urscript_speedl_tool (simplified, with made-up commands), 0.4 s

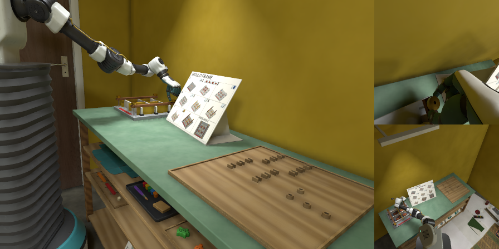R -67 252 1436, 0 100 -1, 96 0 -27, 15, tips 12 26 124, 17 67 126, 7 44 63, -10 42 56, -22 42 51. Base. Camera 1126, 1 27 96, 100 -5 0

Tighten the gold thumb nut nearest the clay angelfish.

speedl(in_tool([0.001, 0.001, 0.000, -0.01, 0.01, -1.46]), a=5)
rq_move(200)
set_thumb([0.005, -0.007, 0.000])
set_index([-0.005, 0.008, 0.000])
set_middle([-0.001, -0.004, 0.023])
set_ring([-0.001, -0.004, 0.014])
set_little([0.000, -0.004, 0.015])
set_base([0.000, 0.000, 0.000])
